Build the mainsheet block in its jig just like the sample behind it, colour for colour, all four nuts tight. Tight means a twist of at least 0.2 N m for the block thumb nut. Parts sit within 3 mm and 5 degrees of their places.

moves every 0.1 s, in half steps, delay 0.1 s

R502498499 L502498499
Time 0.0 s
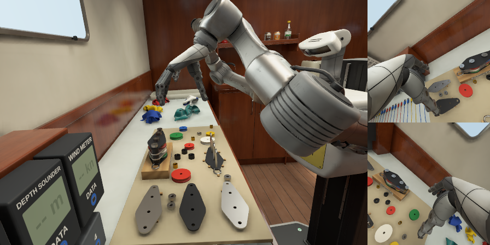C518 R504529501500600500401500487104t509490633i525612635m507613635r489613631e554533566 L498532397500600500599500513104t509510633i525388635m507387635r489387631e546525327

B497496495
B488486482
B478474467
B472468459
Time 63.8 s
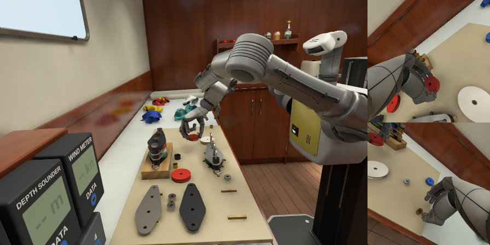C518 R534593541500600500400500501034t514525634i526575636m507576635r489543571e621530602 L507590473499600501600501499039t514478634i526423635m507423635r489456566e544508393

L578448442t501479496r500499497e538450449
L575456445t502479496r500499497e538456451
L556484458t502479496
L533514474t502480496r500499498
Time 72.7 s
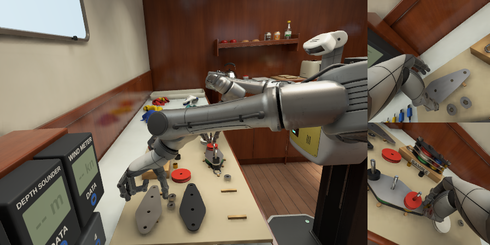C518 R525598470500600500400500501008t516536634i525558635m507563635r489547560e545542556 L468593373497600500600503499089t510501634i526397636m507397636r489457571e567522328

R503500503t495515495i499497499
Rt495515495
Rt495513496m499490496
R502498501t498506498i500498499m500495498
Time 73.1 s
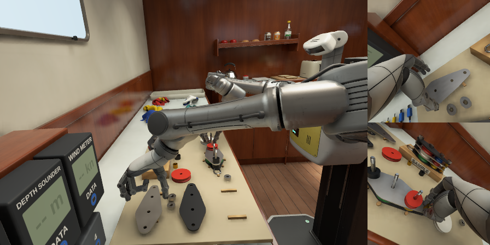C518 R525599470500600500400500501009t516536634i525558635m507563636r489547560e545543557 L468593373497600500600503499089t510501634i526397636m507397636r489457571e567522328

R502496501t500499500i501500500m501500500
R501490502i500501500m500501500
R501482504
R500478521t500500499i499502500m499501500
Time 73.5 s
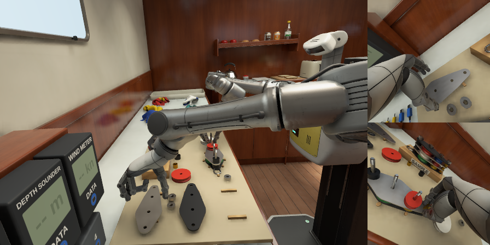C518 R525597470500600500400500501012t516534634i526559635m507565636r489547560e545543557 L468593373497600500600503499089t510501634i526397636m507397636r489457571e567522328

R498480548t500499500i500502500m500502500
R497484572t499495499i500505499m500506499r500499502
R496488584t499491500i500514499m500509499r500498505
R497490572t498489501i500516500m500510500r500497507
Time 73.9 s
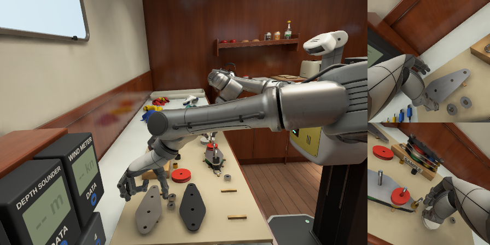C518 R524594481500600500400500501019t515531633i526563635m507569635r489546561e551541566 L468593373497600500600503499089t510501634i526397636m507397636r489457571e567522328

R497492551t498489500i500515500m500511500r500498507
R498494529t498489500i500511500m500511500r500499506
Rt498489500i500510500m500511500
R501498502t498489500i500511500m500511500
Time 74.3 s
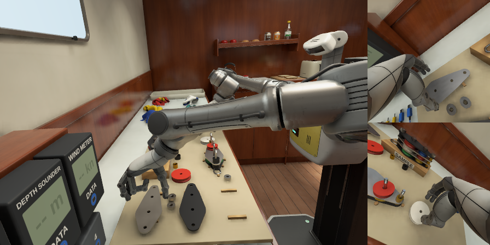C518 R523593491500600500400500501049t513517634i526582635m507583635r489543570e561540577 L468593373497600500600503499089t510501634i526397636m507397636r489457571e567522328

Rt498489500i500511500m500511500
Rt498489500i500511500m500511500
Rt498490500i500510500m500510500
R502502501t501505500i500496500m500497500
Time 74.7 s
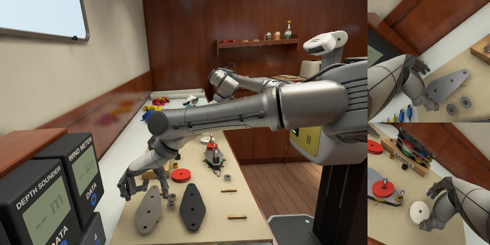C518 R523593491500600500400500501077t511503634i526596635m507596635r489544571e561540577 L468593374497600500600503499089t510501634i526397636m507397636r489457571e567522328

R502516501t501504500i500495500m500495500
R502532501m500495500
R504542501t500502500i500496500m500496500
R502546501t501504500i500495500m500495500
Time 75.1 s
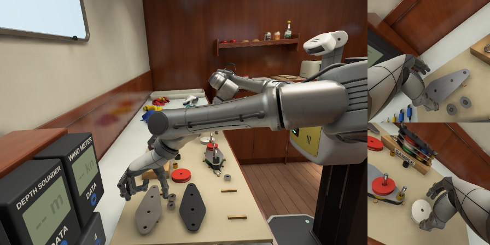C518 R523597491500600500400500501071t511506634i526593635m507593635r489544571e561542577 L468593373497600500600503499089t510501634i526397636m507397636r489457571e567522328

R502538501i500495500m500495500
R502526501t501504500i500495500m500495500
R504514501t500499500i500499500m500499500
Rt500509500i499495500m500496499r500500499
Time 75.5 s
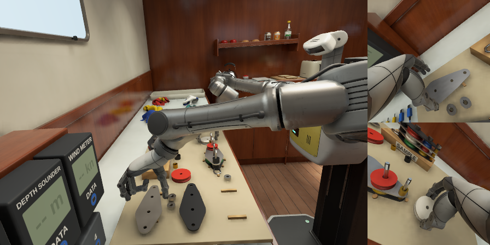C518 R523605491500600500400500501065t512508634i526590635m507590636r489544571e560547577 L468593373497600500600503499089t510501634i526397636m507397636r489457571e567522328

Rt501511500m500495499r500500497
R504496501t501512500i499494500
R502478501t501513499i499493499m500494499r500500497
R502454499t501514499i499492500m500493499r500500497
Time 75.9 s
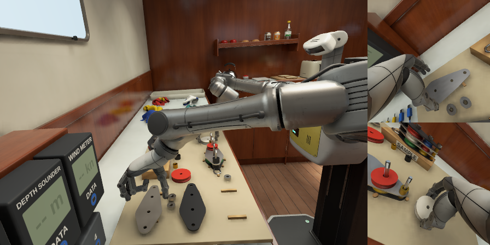C518 R524604491500600500400500501064t512509634i526590635m507590635r489544568e560547577 L468593373497600500600503499089t510501634i526397636m507397636r489457571e567522328

R502424494t501515499r500500497
R503406484t501516499i499491500m500492499r500501497
R504410459t501517499
R503428434t501519499i499490499m500491499r500501498
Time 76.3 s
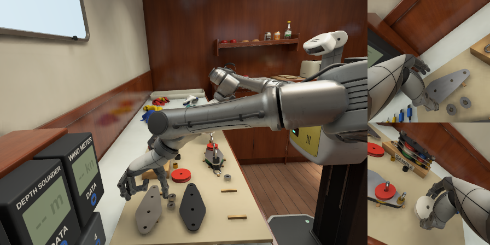C518 R524588488500600500400500501064t512509634i526589636m507589635r489544564e560539576 L468593374497600500600503499089t510501634i526397636m507397636r489457571e567522328

R503456411t501520498m500491498r500501498
R503482399t501521498i499489499m500490498
R505498393t501522498r500501498
R506502395t501523498i499489499m500489498
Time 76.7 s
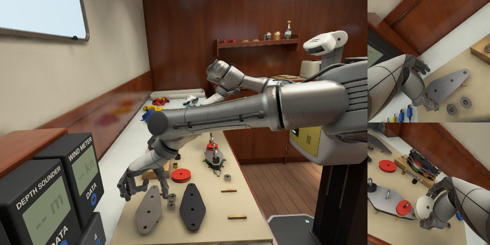C518 R524581469500600500400500501063t512509634i526589636m507589635r489545562e548533558 L468593373497600500600503499089t510501634i526397636m507397636r489457571e567522328

R505502397t501523498
R506504402t501523498r500501499
R505508426t501523498
R503510455t501523498
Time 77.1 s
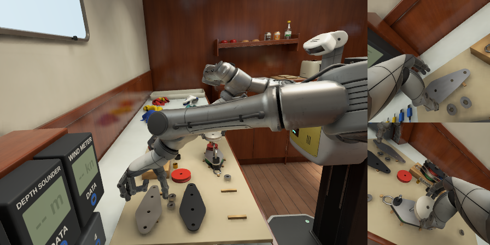C518 R525582447500600501400500501063t512510634i526589636m507589635r489546561e539532534 L468593373497600500600503499089t510501634i526397636m507397636r489457571e567522328

R503508482t501523498
R503502497t501523497
Rt501523497
Rt501523498
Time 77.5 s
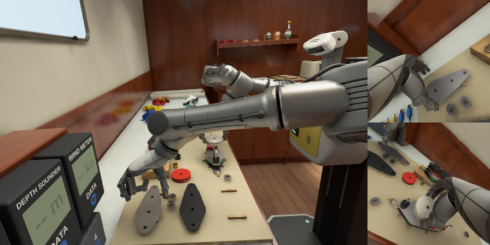C518 R525583442500600500400500501063t512510634i526589636m507589635r489547560e537532528 L468593373497600500600503499089t510501634i526397636m507397636r489457571e567521328

Rt501523498
R499500502t501523498
R499502502t502523498
R501504502t502523498
R501508502t502523498
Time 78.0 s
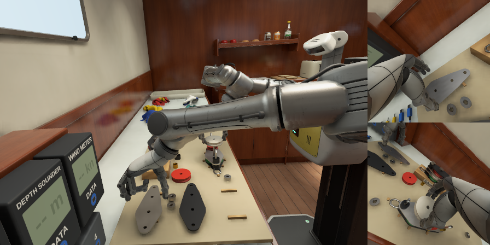C518 R525584442500600500400500501063t512510634i526589636m507589635r489547560e537533528 L468593373497600500600503499089t510501634i526397636m507397636r489457571e567522328

R501510502t502523498
R501510502t502523498
Rt502523498
Rt502523498m499490498
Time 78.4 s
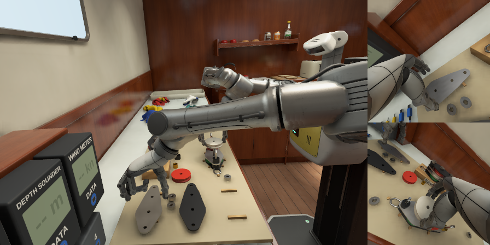C518 R525586442500600500400500501063t512510634i526589636m507589635r489547560e536534528 L468593373497600500600503499089t510501634i526397636m507397636r489457571e567522328

R504498501t502523498
Rt502523498
Rt502523498
R501514502t502523498
R501540502t502523498
R501554502t502523498
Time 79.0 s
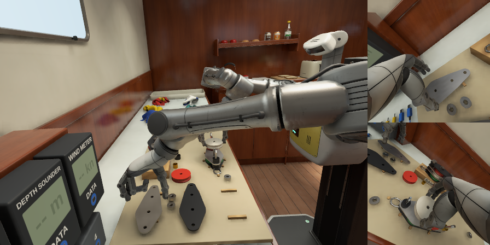C518 R525588442500600500400500501063t512510634i526589636m506589635r489547560e536535528 L468593373497600500600503499089t510501634i526397636m507397636r489457571e567522328

R501552502t502523498
R502534501t502523497
R504514501t502523497
Rt501523498
